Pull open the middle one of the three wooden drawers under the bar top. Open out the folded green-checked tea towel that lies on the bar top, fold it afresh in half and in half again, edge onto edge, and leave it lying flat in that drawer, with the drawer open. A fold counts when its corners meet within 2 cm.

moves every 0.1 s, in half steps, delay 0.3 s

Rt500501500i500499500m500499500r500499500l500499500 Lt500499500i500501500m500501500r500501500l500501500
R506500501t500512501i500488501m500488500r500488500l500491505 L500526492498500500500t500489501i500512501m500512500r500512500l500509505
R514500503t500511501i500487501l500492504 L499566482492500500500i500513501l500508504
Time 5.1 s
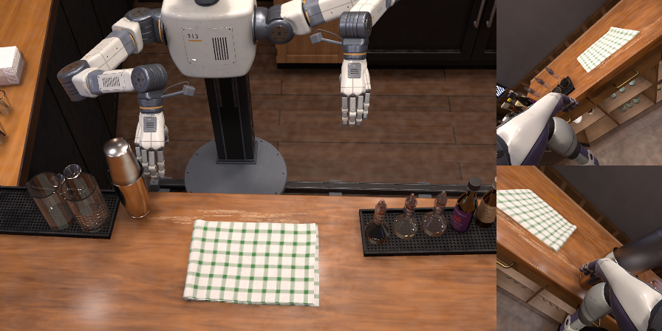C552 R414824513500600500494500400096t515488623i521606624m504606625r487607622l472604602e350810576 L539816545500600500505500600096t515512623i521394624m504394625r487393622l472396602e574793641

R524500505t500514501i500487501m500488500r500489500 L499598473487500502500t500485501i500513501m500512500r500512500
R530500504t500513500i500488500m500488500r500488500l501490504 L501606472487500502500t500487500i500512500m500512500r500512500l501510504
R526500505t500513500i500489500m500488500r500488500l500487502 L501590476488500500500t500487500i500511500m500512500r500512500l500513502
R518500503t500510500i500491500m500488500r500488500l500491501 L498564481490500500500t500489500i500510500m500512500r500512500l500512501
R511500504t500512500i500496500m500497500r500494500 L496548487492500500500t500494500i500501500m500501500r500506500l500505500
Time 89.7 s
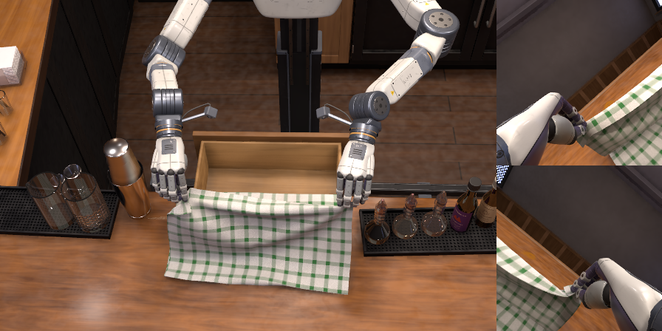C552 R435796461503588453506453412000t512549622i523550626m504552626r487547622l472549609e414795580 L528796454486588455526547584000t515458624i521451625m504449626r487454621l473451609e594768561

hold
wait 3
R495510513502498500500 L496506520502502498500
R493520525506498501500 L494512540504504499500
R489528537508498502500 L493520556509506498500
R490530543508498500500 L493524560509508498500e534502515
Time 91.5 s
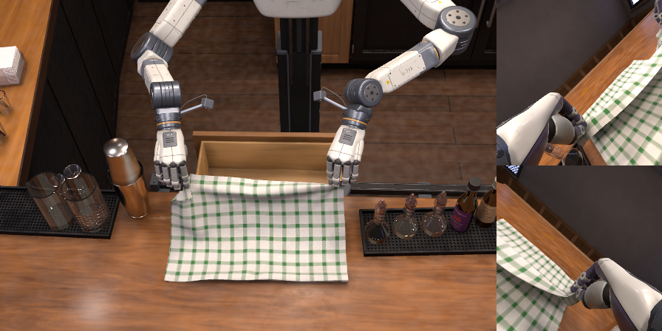C552 R431813484503595468509468406000t512550622i523550626m503552626r487547622l472549609e402804594 L525812481488595471536532588000t515458624i521451625m504449626r487454621l473451609e607772567

hold
L500500500
hold
R500500500
hold
hold
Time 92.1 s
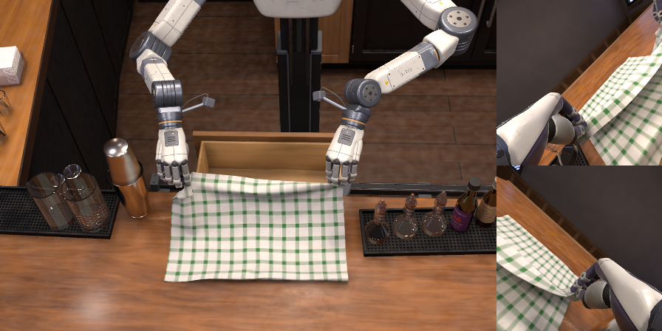C552 R432815487503596471509471405000t512550622i523550626m503552626r487547622l472549609e401805596 L525815484489596473537529588000t515458624i521451625m504449626r487454621l473451609e608773567

R500500502 L500500502
R500502512502498500500 L500502510502502500500
R501502525 L502502523502502498500
R502502533504498501500 L502502531502502498500
R501502535504498499500 L502502533504502499500
R502504533504498499500 L503504529
R501504527 L500502522502502498500
R499502514502500500500 L499502514
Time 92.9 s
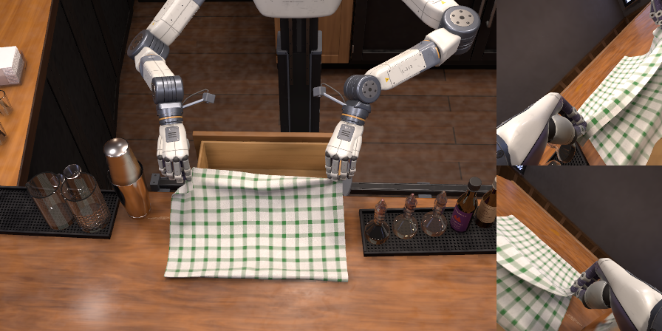C552 R432816493503596473511473404000t512550622i523550626m503552626r487547622l472549609e398806600 L525815490489596475539527588000t515458624i521451625m504449626r487454621l473451609e610773569

L501500504
L502500500502500500500
hold
hold
hold
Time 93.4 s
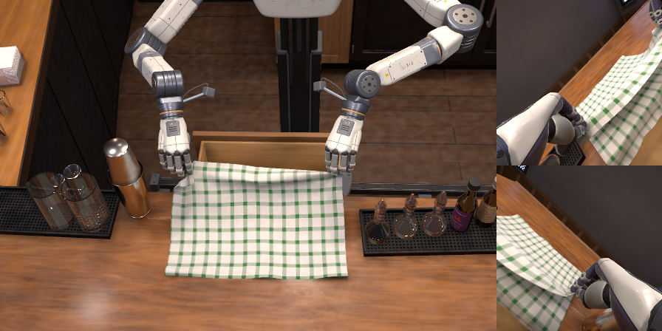C552 R432816496503597474511474404000t512550622i523550626m503552626r487547622l472549609e396806603 L525816493489597476540526588000t515458624i521451625m504449626r487454621l473451609e612773570

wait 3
R502510511504492501500 L500512502502500498500
R502522521508486502500 L501526504505500497500
R501534525510482502500 L502536509509502496500e494502497
R501538525510478502500 L504540511511504496500e494502497
R501544525512472502500 L504544511511504494500e494502497
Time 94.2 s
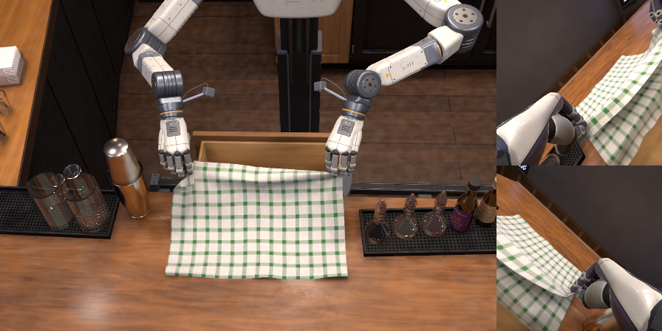C552 R432818498504597476515476404000t512550622i523550626m503552626r487547622l472549609e395806604 L526817493490597478540524588000t515458624i521451625m504449626r487454621l473451609e611774570

R502548523513470505500 L506550511514504492500
R502550521515470505500 L504550513514504492500
R503550517515470507500 L502550513513504494500
R501546515511472506500 L502546513511504494500
R502540513509476504500 L502542513511504496500
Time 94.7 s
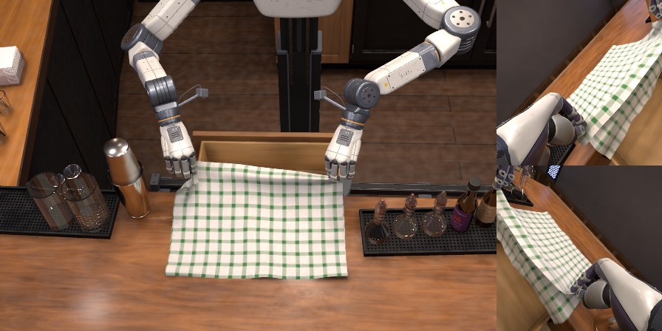C552 R433827504505599486534485407000t512550622i523550625m503552626r487547622l472549609e393805606 L527827496494599487543515589000t515458624i521451625m504449626r487454621l473451609e610775569

R502536511507480503500 L502536511509502496500
R500532508507482505500 L502532511507502497500
R501528506505484505500 L502528509505500497500
R501522506504488503500 L502524509505500497500
R501514504502492500500
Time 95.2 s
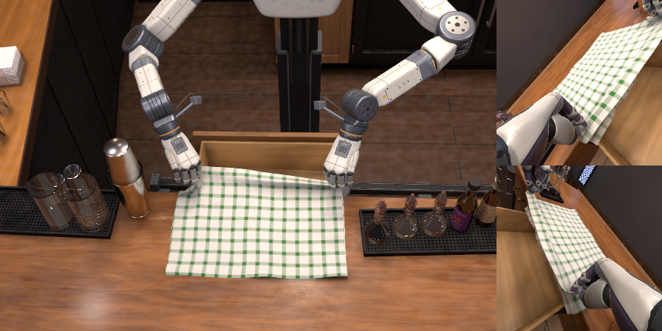C552 R433839508502600497555496417000t512550622i523550625m503553626r487547622l472549609e394806605 L527839500498600497547503588000t515458624i521451625m504449626r487454621l473451609e608778568

L500504502
hold
hold
hold
Rt505509495i497492496m501496497r500503501l500502500 Lt502483493i499510496m501505497r500497501l499498501
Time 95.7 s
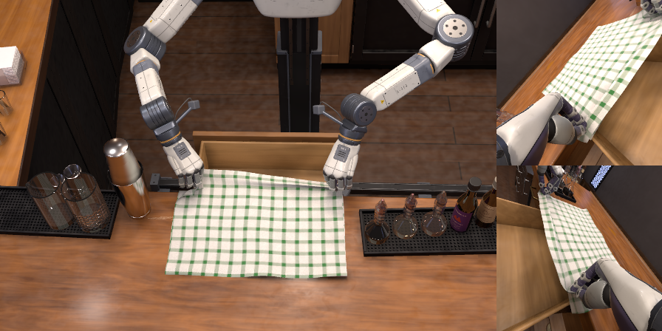C552 R433844509500600500563500422000t512550622i523550625m503553626r487547622l472549609e395807604 L527844501500600500547500588000t515458624i521451625m504449626r487454621l473451609e607780568

Rt503492501i498506500m500508500r499512501l498511502 Lt501500498i501495500m500492499r499488501l497489502
Rt503472503i500524502m500520500r499523502l498524501 Lt500520500i501479501m500482500r498473501l498476501
Rt504469504i500526501m500523500r499528499l500524500 Lt500527501i500476501m500479500r499473500l500475500
Rt504467502i498522498m501518499r501521499 Lt500525501i500482500m500485500r501482499
R500500500t501485500i498511498l501509499 L500500500t500513500i500488499m500489499r502491499l501491499
Rt500494500i499504499l501506499 Li500494499l501495499
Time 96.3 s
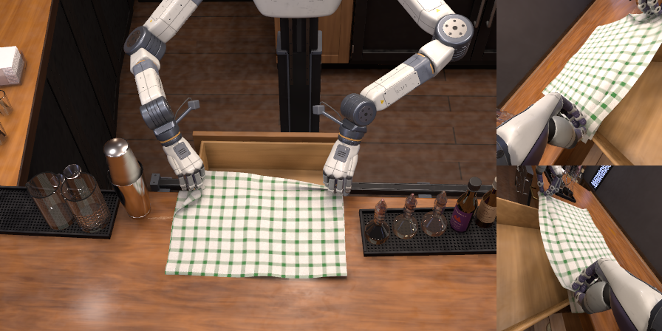C552 R433844509500600500563500422025t514529624i523569627m503570626r486568623l470570611e395806604 L528844501500600500547500588023t515472625i521434626m504433626r486430623l470430611e607780568

Lt500501500l501496499
Rt500501500
hold
hold
hold
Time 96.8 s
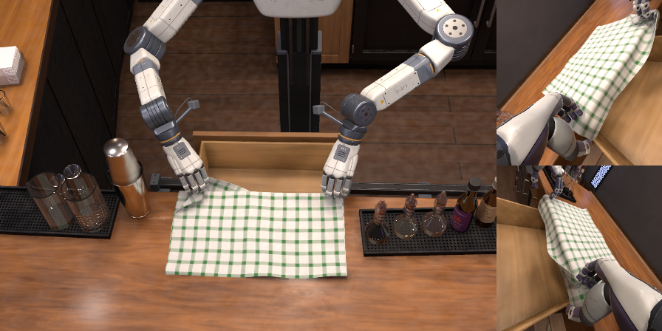C552 R433844509500600500563500422049t515515624i521579625m504579625r488579622l472580609e395806604 L528844501500600500547500588047t515485625i521422625m504422625r488422622l472420610e607780568

hold
hold
hold
hold
R500494502 L500494502
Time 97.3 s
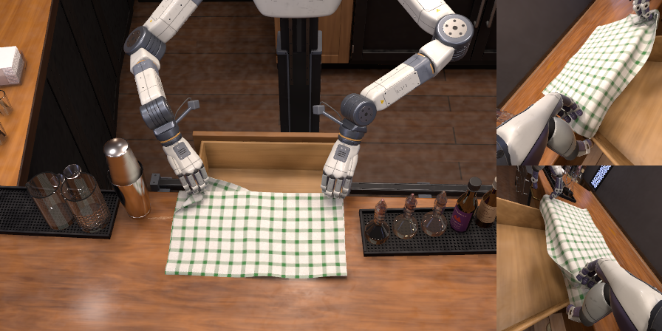C552 R433844509500600500563500422048t515515624i521578625m504579625r488579622l472581609e395806604 L528844501500600500547500588047t515485625i521422625m504422625r488422622l472419609e607780568

R499482504 L501482504
R499470504 L501470504
R501462504 L499462504e506478499
R505460497500508500500 L494460497500496500500e501476496
R512464482500520500500 L487464485500490500500e482484486
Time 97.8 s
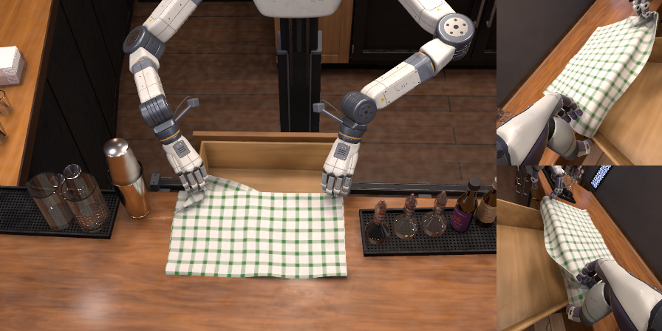C552 R433840510500600500563500422048t515515624i521578625m504579625r488579622l472581609e394805604 L528840502500600500547500588047t515485625i521422625m504422625r488422622l472419609e608779569

R520474469500528500500e513490474 L476474475500484500500e469490482
R523486464500532500500 L473484470500480500500e461494478
R524492462500534500500 L474492466500478500500
R522494461500534500500 L474496466500480500500
R522496461500534500500 L474496468498480500500
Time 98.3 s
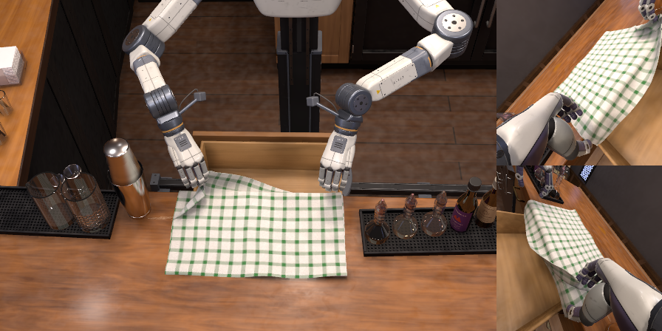C552 R437833505500600500548500412048t515515624i521578625m504579625r488579622l472581609e396803600 L524833498500600500538500593047t515485625i521422625m504422625r488422622l472419609e603775565

R521498463500532502500 L475496469498480500500
R521500467500530502500 L477498471500482500500
R518498469500526500500 L481500474500486500500
R512498478500518500500 L487500481500490500500
R506500491
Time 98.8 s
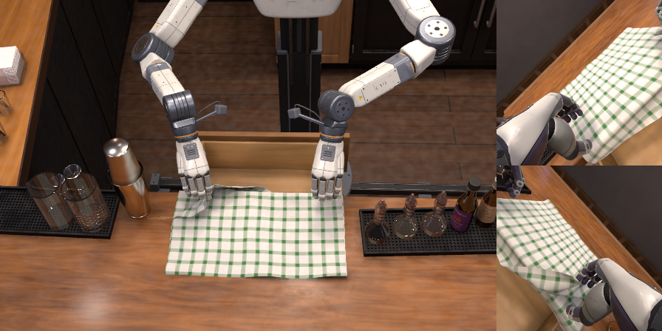C552 R442832495500600500520500402048t515515624i521578625m504579625r488579622l472581609e405804592 L517832490500600500520500598047t515485625i521422625m504422625r488422622l472419609e591775560

L498500500
hold
hold
L500500500
R500500498
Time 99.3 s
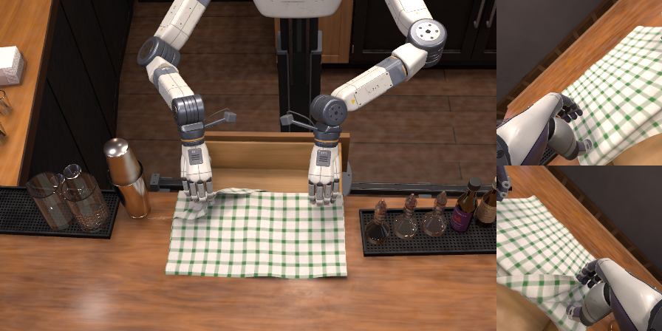C552 R444832492500600500512500401048t515515624i521578625m504579625r488579622l472581609e408804589 L515832487500600500516500599047t515485625i521422625m504422625r488422622l472419609e588775559

R496502509
R488506528
R481510547
R475514558
R474518560
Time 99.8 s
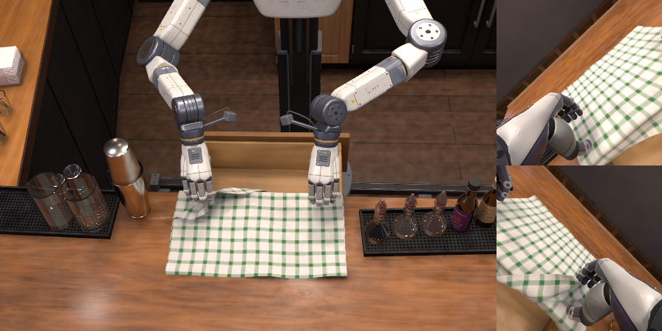C552 R443832494500600500512500401048t515515624i521578625m504579625r488579622l472581609e407804590 L515832487500600500516500599047t515485625i521422625m504422625r488422622l472419609e588775559

R477522557
R480524551
R481524545
R482524541
R483524537e474496538
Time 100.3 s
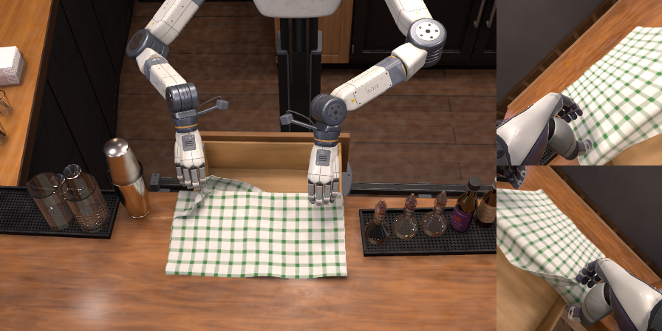C552 R437836508500600500512500401048t515515624i521578625m504579625r488579622l472581609e398807602 L515832488500600500516500599047t515485625i521422625m504422625r488422622l472419609e588775559

R486522532
R489520526
R492514519
R496508509
hold
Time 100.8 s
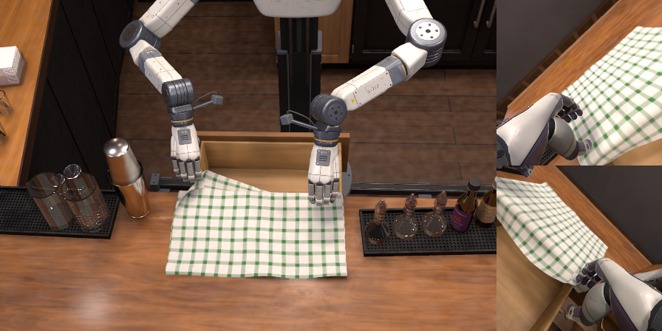C552 R433843518500600500512500401048t515515624i521578625m504579625r488579622l472581609e390808614 L515832488500600500516500599047t515485625i521422625m504422625r488422622l472419609e588775560

hold
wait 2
Ri500507500
hold
Ri499504500
Ri499501500
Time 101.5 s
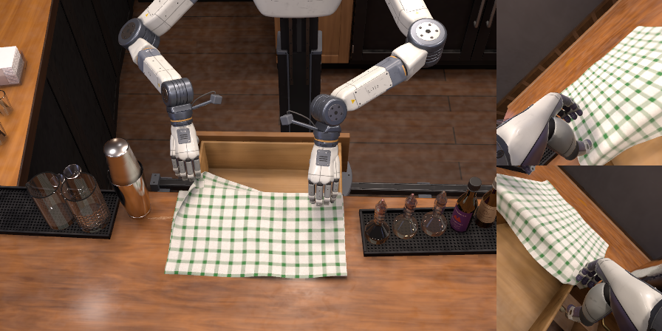C552 R433844520500600500512500401049t515515624i521580625m504579625r488579622l472581609e389808615 L515832487500600500516500599047t515485625i521422625m504422625r488422622l472419609e588775559

Ri499500501
Ri500501501
hold
Ri500503500
hold
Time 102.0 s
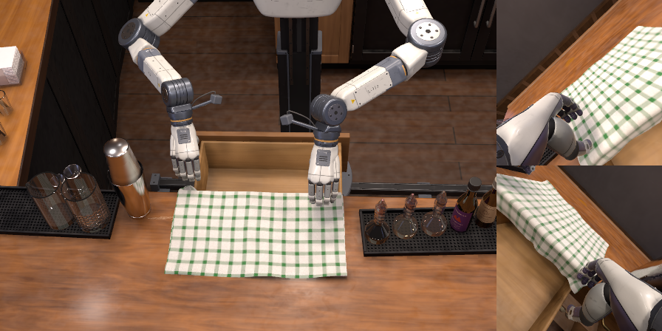C552 R433844520500600500512500401051t515515624i520585626m504579625r488579622l472581609e389808615 L515832487500600500516500599047t515485625i521422625m504422625r488422622l472419609e588775559

Ri500503500
hold
hold
Ri500501500
hold
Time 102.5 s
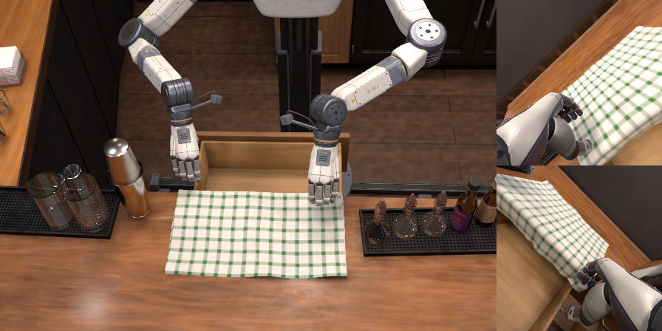C552 R433844520500600500512500401053t515515624i520588626m504579625r488579622l472581609e389808615 L515832487500600500516500599047t515485625i521422625m504422625r488422622l472419609e588775559

hold
Ri500501500
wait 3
Ri500501500
hold
hold
R504484491500502500500i501501499
R508468479500504500500i501491499
R515464462500506500500
R522472449500508500500i500494500 L500502498
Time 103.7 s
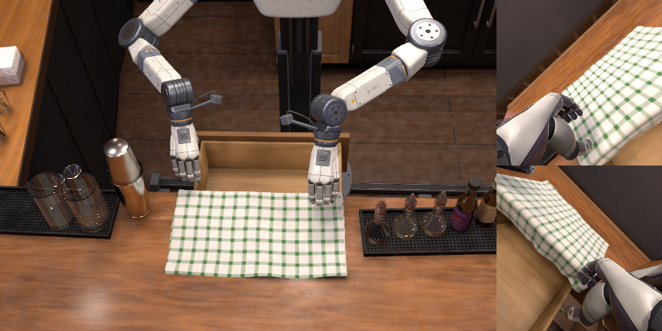C552 R433844520500600500512500401054t515515624i520591626m504579625r488579622l472581609e390807615 L515832487500600500516500599047t515485625i521422625m504422625r488422622l472419609e588775559

R529486434500512500500t500506499i500501500m500498500 L495508493500496500500
R533498425500514500500t499500500i500496500m500500501 L490516488500492500500
R534506417500514500500t500506500m500499500 L485524483500488500500
R532508417500514502500t500497500m500501500 L485528483500488500500
R531514424498510502500t500498500 L487530485500490500500
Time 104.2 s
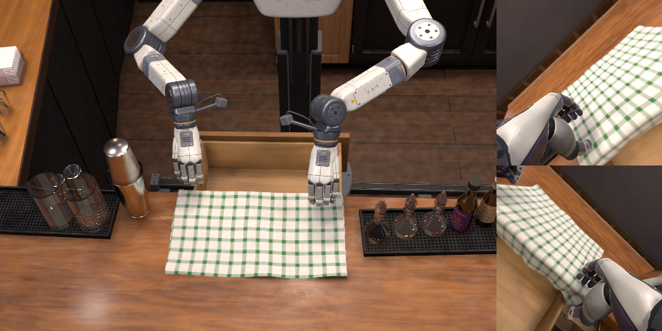C552 R438837507500600500504500400048t515518624i521584625m504578625r488579622l472581609e400808600 L515833487500600500514500599047t515485625i521422625m504422625r488422622l472419609e586776559

R524516437498508500500 L488530488498494500500
R516520460 L492528490498496500500
R508524477 L493528495
R502526488 L494526497
R501524494 L494524497e490504500
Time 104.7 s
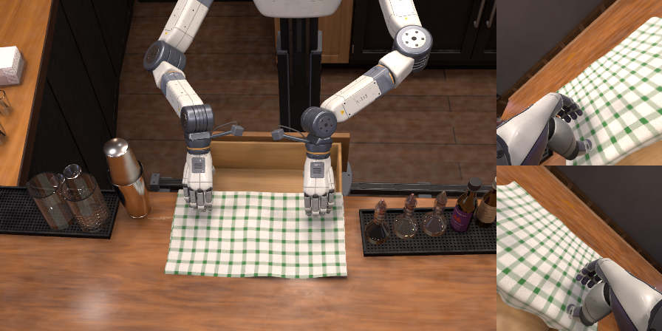C552 R445840488500600501495501400047t515516624i521579625m504579625r488579622l472581609e414807587 L511840483500600500506500600047t515485625i521422625m504422625r488422622l472419609e578780558

R499522496 L497520495
R501518494 L499514494
R501510486 L500510490
R500506478 L500506480
R498506467 L498506467m500499500
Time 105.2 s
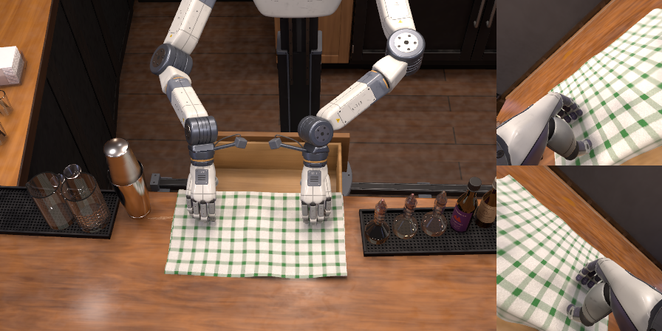C552 R446846485500600500494500400047t515516624i521579625m504578625r488579622l472581609e417808586 L510846482500600500505500600047t515485625i521422625m504422625r488422622l472419609e575782558

R497506461 L497506461i500499500
R499506465m499501501 L497506465
R497504471t501501501i500500501 L500504469
R499492482i500501501 L499492482t501498499i500498500
R500478492 L500476492m500499501
